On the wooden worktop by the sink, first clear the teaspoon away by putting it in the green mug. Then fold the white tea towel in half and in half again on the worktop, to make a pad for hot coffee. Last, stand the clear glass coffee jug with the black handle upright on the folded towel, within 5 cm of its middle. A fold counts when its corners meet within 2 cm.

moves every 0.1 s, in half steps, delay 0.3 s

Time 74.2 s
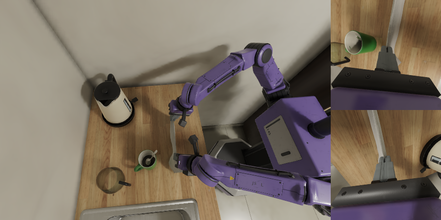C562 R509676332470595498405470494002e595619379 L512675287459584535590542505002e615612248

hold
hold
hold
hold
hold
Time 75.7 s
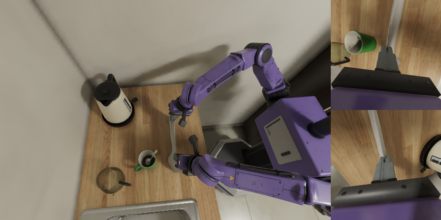C562 R509676332470595498405470494002e595619379 L512675287459584535590542505002e615612248

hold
R502500501
R508504501499500502500 L506504500
R516510501501500504500 L516508501
R533518503 L533518503500498500500
R547526503500500506500 L547524503
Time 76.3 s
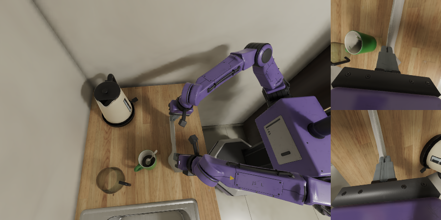C562 R509676332470595498405470494002e595619379 L512675287459584535590542505002e615612248

R558532503500500506500e538480532 L560532503
R564536505500500506500e540480532 L564536505
R563540502500500506500e537482529 L564540505
R560542503500500506500 L560542503
R556544502500500506500 L556544502
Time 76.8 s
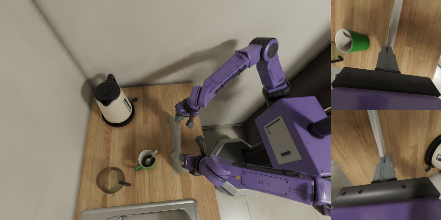C562 R516681332466594498406466494002e600616383 L520679287458584535590542506002e620609248

R556544504500500506500 L554546503
R554544503 L554546503
R554546503499500504500 L554544503
R552544503499500504500e525488506 L552544503
R549542504498500506500e524490504 L547542503
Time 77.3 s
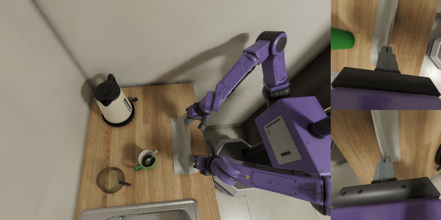C562 R528689333461592498408461494002e608612388 L532688288458584535590542506002e626606247

R539534503e519492500 L539534503
R529524501501500504524e516492497 L529524501500500500524
R516514501e508496496 L516514501
R508506501e504498499 L508506501
R502502501500500500500
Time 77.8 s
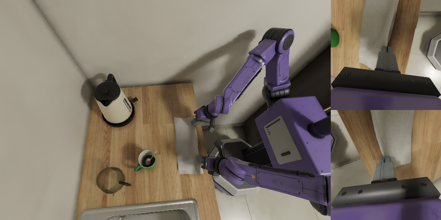C562 R538698334458591497409458495002e613609389 L541696289458584535590542506005e630604245

R500500500
R502494501499500496500 L501492498499500497500
R504484499500500494500 L503484497496500494500
R506470500502498488500 L506472496491502489500
R505458504501496484500 L508462494486506480540
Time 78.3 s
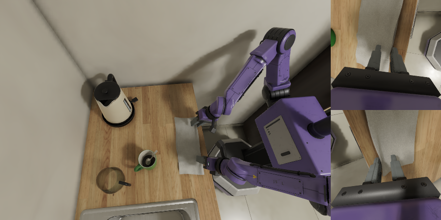C562 R540699334458591497410457494026e614609388 L543698289458584535590542506026e631604245

R496448513505488479500 L505454497484516471540
R481442525506480477500 L500452500481530464540
R456438542511464474500e462536538 L490458503477548461514
R437438557513450473500e449544533 L484468505474564459500
R419442570515440474500e437550523 L477480513469576468500
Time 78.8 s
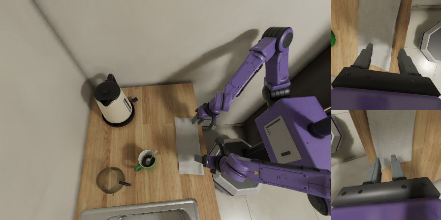C562 R540692335467594498406467491026e614610391 L544691288470591530595532499066e633604249

R410450577515434475500e432552509 L471492524467584480500
R407460582511434479500 L470506538472592495500
R405468586509438480500 L469518553479596506500
R407478582506444481500 L468530563486600510500
R414484574506452483500 L468536569489600513500
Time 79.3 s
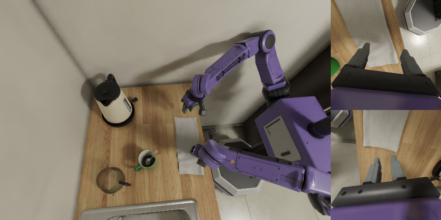C562 R526680347485599498412486454026e604619397 L540686291503599516586505450076e616611252

R432492557504462487500 L469536568492594512500
R450494540504474493500 L473532562492586510500
R473496523503486497500 L479524550493568508500
R488496511 L488518536496550505500
L493510521499528504500
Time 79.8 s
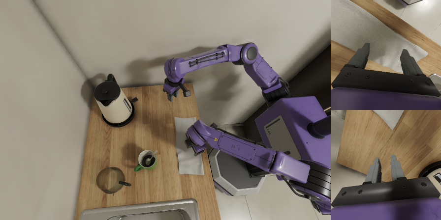C562 R509676362499600499433498426026e589629391 L533692304503600503534502406076e605622260

hold
hold
hold
hold
L504512499
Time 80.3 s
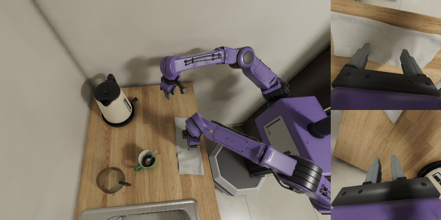C562 R506675365500600500436500423026e586632388 L531695310500600500506500400076e601628265

L510524497
L514538496e496500486
L514542496498502499500e492504480
L511536499e491506482
L504526499
L498514499
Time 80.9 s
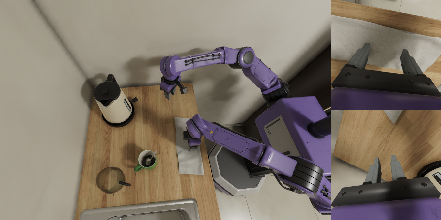C562 R506675365500600500436500423026e586632388 L532699309500600500506500400076e601627264

L496506501500500500487
L492504499
L490504499500500500490
L490504499500500500490
L490504499500500500490
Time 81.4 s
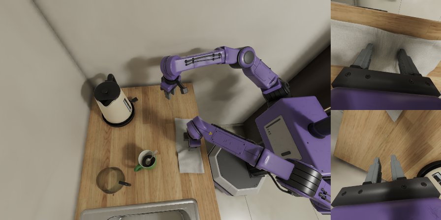C562 R506675364500600500436500423026e586632388 L533702309500600500505500400063e600629262

L490504499500500500490
L490504499500500500490
L490504499500500500490
L490504499500500500490
L490504499500500500490
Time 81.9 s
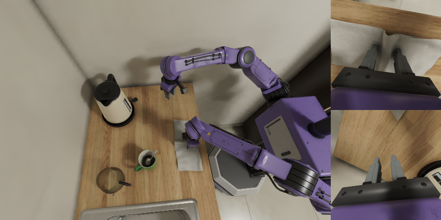C562 R506675364500600500436500423026e586632388 L531702309500600500505500400033e599630263

L490504499500500500490
L490504499500500500490
L490504499500498500493
L490504499500500500493
L490506499
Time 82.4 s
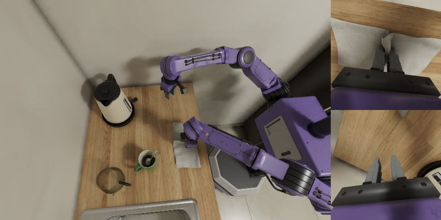C562 R506675364500600500436500423026e586632388 L529702309500600500505500400013e598631263

L490506499
L489506501
L489506501
L489504501
L492498499
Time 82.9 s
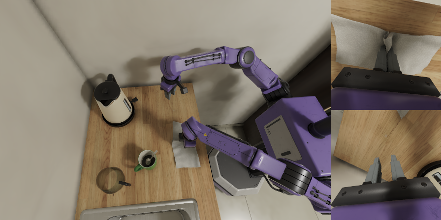C562 R506675364500600500436500423026e586632388 L527702309500600500505500400006e597633264

L496488499
L498472499
L500456500
L500456500
L500464500
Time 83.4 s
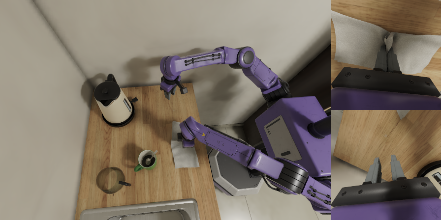C562 R506675364500600500436500423026e586632388 L526702309500600500505500400006e596635264

L500478500
hold
hold
hold
hold
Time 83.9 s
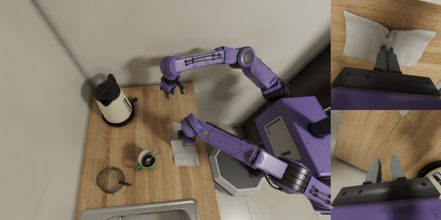C562 R506675364500600500436500423026e586632388 L526695309500600500505500400006e597633265

hold
hold
hold
L501500498500498500497
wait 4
L500488500
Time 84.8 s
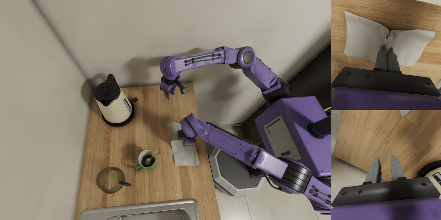C562 R506675364500600500436500423026e586632388 L526694309500600500506500400006e597633265

L500474500504502501500
L500450500508502501500
L500430500513502500500
L500414500515500501500
L500408500515500501500
L501414498515500501500
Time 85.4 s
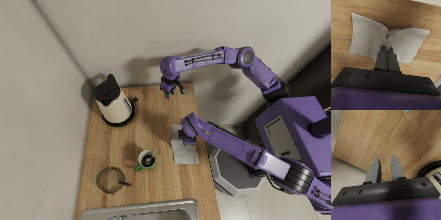C562 R506675365500600500436500423026e586632388 L526690309500600503505503400006e598632264

L501428498515500501500
L501450496513500500500
L503470492510500501500
L502490488506500500500
L501506485
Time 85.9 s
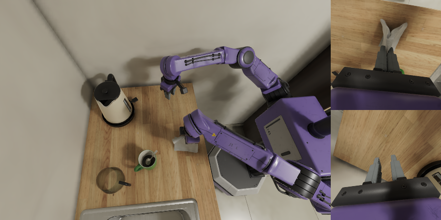C562 R506675364500600500436500423026e586632388 L526673309499599513505513401006e599629261

L501514485
L500514487503500499500
L500512487504500499500
L501512484506500500500
L503518473512500502500
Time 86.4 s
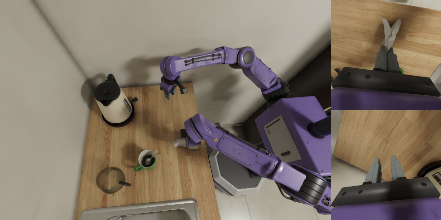C562 R506675364500600500436500423026e586632388 L526672306499599517505517402006e600627258

L502524463518500502500e509484431
L503530453523500501500
R501500498 L503532448525500502500
L503536448523500501500
L505540449521500501500
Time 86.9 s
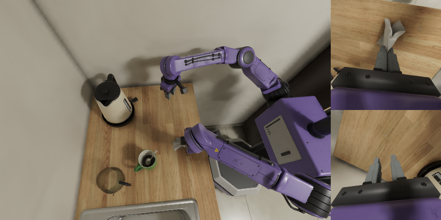C562 R506675365500600500436500423026e586632388 L526675302498597524505524403006e601624251

L505544449519500500500
L503546446519500500500
L503546446519500500500
L503546446519500500500
L503546446518500502500
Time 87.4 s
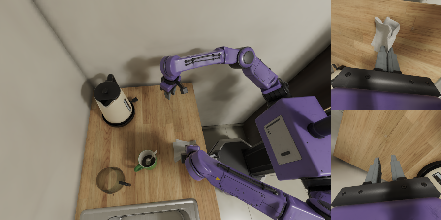C562 R506675365500600500436500423026e586632388 L527683291498592539505539408006e603624234

L503546446516500501500
L503544448516500501500
L504540451516500501500
L503534461513500500500
L501524471508500501520
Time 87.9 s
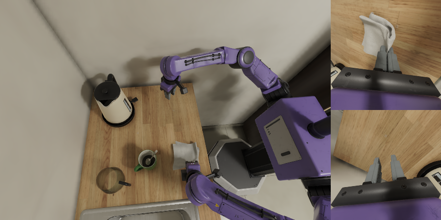C562 R506675364500600500436500423026e586632388 L527693280497586550505550414006e604628221

L501514484504500499500
hold
hold
hold
L500496494496500501500
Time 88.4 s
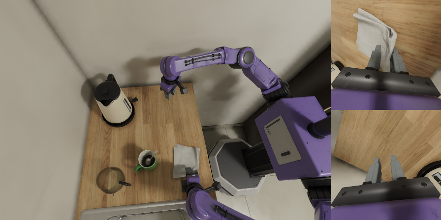C562 R506675364500600500436500423026e586632388 L528699273497582557505557418026e605632212

L500492487492500499500
L501486477483500501500
L502480469475500498500
L501468465465500499500e508466532
L499456466456498498500
L494444475446494497500
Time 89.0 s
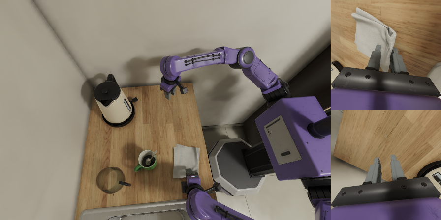C562 R506675364500600500436500423026e586632388 L528698271497584554505554416026e606631213

L489440484439490494500
L486440491435486493500
L485444495437484493500
L486456497447484495500
L488468498461488495500
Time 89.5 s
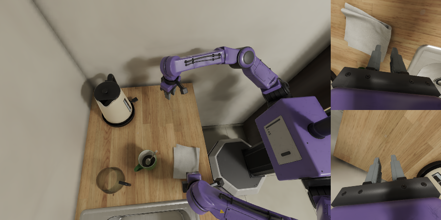C562 R506675364500600500436500423026e586632388 L527689265498597525508525404026e607623224

L494482500478492497500
hold
hold
hold
hold
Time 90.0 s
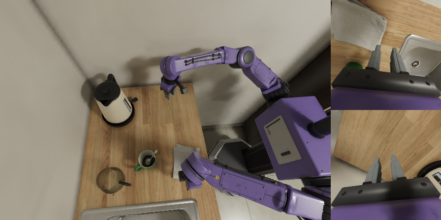C562 R506675365500600500436500423026e586632388 L524681264501600491517491402026e603622243

R498500493497490501500
R498500487493478502500
R496502473487458502500
R494502462480440504500e488524511
R493504451473424504500e483532507
R493504445470414507500e479536506
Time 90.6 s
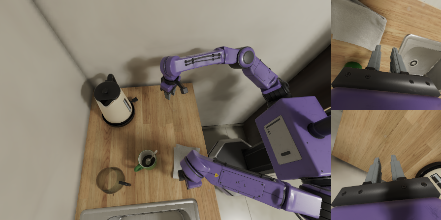C562 R506675364499600499440498420026e586632388 L524680265502599490518490402026e603622244

R493504441468408513500e480536504
R493504439467406516500
R493502441465406522500
R491502440464408526500
R491504438464410530500
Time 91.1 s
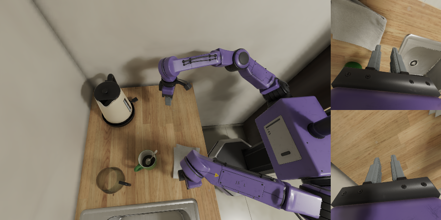C562 R505676354501598481487481403026e583638389 L524680265502599490518490402026e603622244

R490508435463412534500
R492514430464412538500
R490520425463414540500
R489526420464418545500
R488532418462420549500e479556482
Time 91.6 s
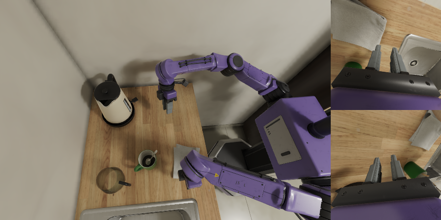C562 R503677341504591459552463423026e579645388 L524680265502599490518490402026e603622244

R488536416461424552500
R488540418461428554500
R490544425464440549500 L500500500
R493550434469450540500
R495554452478468528500
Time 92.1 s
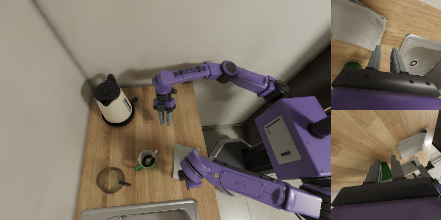C562 R501682325507579439593473476026e575655385 L524680264502599490518490402026e603622244

R499556466486480516500
R500548481
R502536488
R500520494499500502500
hold
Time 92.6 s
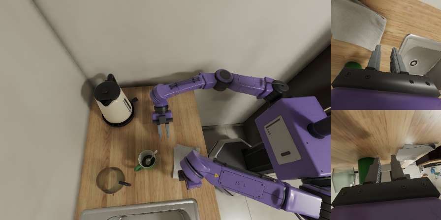C562 R499692313510568427599498512026e573664381 L524680264502599490518490402026e603622244

hold
hold
R510500497502502501474
R523502493506502500500
R543502485512504502500
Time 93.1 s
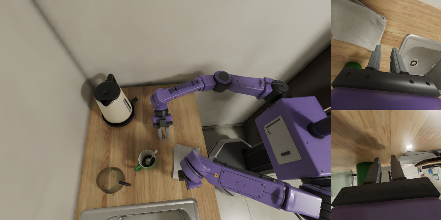C562 R499697311510567426599500513026e572667381 L524680264502599490518490402026e603622244

R560504480516504501500e517484556
R572506476518506502500
R574504474518506502500
R562504479516506501500
R548504484513504500500
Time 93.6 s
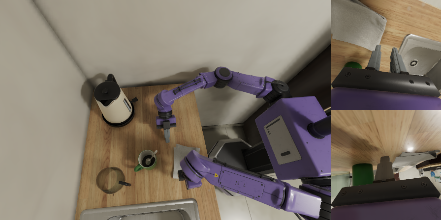C562 R505698309508571430599500511000e574665388 L524680264502599490518490402026e603622244

R529502491
hold
R504500499
hold
hold
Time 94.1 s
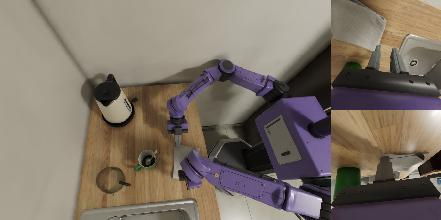C562 R516699305505578438600500508000e577660395 L524680264502599490518490402026e603622244

hold
R501502496
R503504492
R503506492
hold
R501504498
R500504500
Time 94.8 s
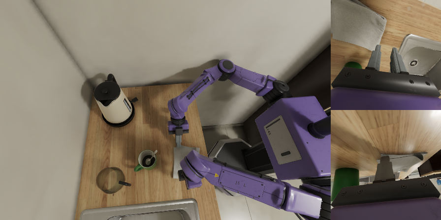C562 R517699304505578438600500508000e577660395 L524680265502599490518490402026e603622244

R500504500
R500504500
R500504500
R500506500
hold
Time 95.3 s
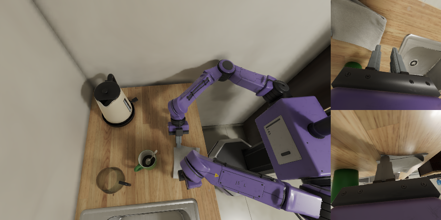C562 R517700304505578438600500508000e577660395 L524680264502599490518490402026e603622244

R500506500
hold
R500500500
hold
hold
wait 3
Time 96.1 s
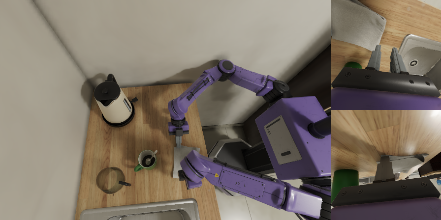C562 R517700304505578438600500508000e577661395 L524680264502599490518490402026e603622244

R497500495
R494500492
R493500489
R493498489
R494494492
R497490497
R492482504
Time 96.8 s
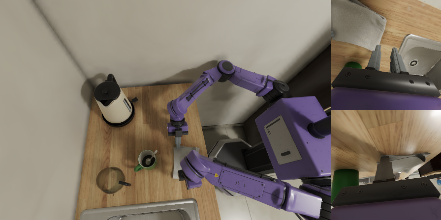C562 R516700303505578438600500508000e576660393 L524680264502599490518490402026e603622244

R486480510
R469482517
R454490524
R447498526
R452504524
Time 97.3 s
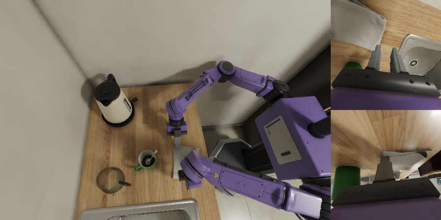C562 R515698303505578438600500508000e576660392 L524680264502599490518490402026e603622244

R468504514
hold
hold
hold
hold
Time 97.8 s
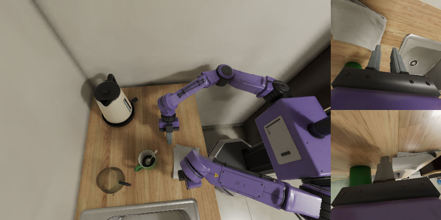C562 R506698308505578438600499508000e574661386 L524680264502599490518490402026e603622244

R507500485
R514502471
R522504455
R524506447
R520510458
R513512473
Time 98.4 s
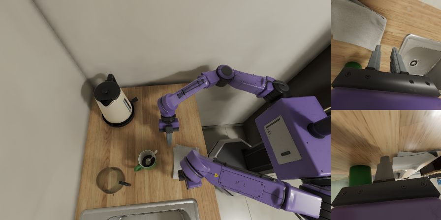C562 R506698306505578438600500508000e574660385 L524680265502599490518490402026e603622244

R506514489e499512502
R503512497
R501508503
R503504505499500502500
R503502510
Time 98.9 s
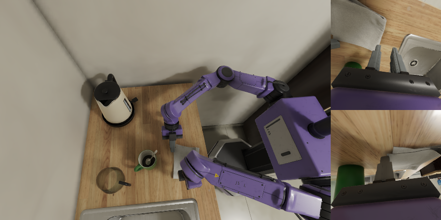C562 R510699298505578438600500508000e574660384 L524680264502599490518490402026e603622244

R504502512
R506502515
R506500515
R504500512
R505500510
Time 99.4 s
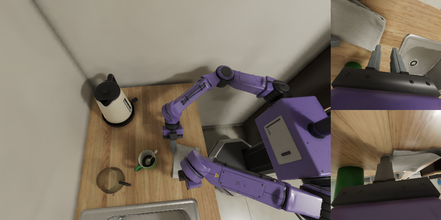C562 R510700299504578438600501508000e574661386 L524680264502599490518490402026e603622244

R502494507
R500488506
R490484511
R479482518
R472486526
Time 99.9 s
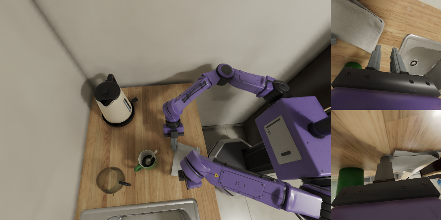C562 R511700302504578438600501508000e575661388 L524680264502599490518490402026e603622244

R471492528
R478498520
R488500511
hold
hold
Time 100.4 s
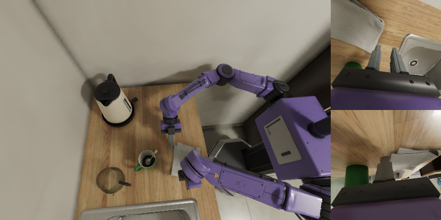C562 R507698306504578438600501508000e574660387 L524680264502599490518490402026e603622244

hold
L508504513506488500492
L518508527513474500500
L532516549523452499492
L545522568532434498500
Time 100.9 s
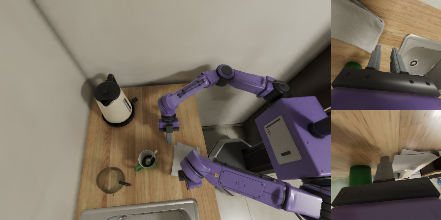C562 R506698307504578438600501508000e574661386 L524680265502599490518490402022e603622244

L554526584540420494496
L558528589542414489500
L560528592541414480497
R503500499 L562526593541414472500
R513500500500496500500 L560526592540418463500
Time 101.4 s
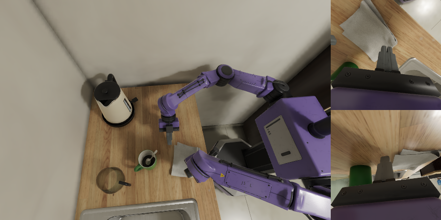C562 R506698307504578438600501508000e574661386 L532684276503599510554507416002e608618243

R525500500500492500500 L557528589537424460500
R543500498503488499500 L544534576531438464500
R554502497503486499500 L528542562524454472500
R558504498503486499500 L511544542514474484500
R553506499500486500500e509504530 L500544525
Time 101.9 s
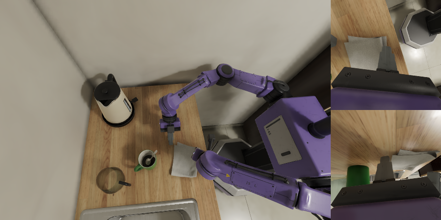C562 R508698307506578438599501510000e574660387 L544690295509591540593507463000e612614242

R538510500500490500500e504510520 L496536513
R522512499 L496528505
R509514499501496498500 L497518501
R504512499 L500512500
hold
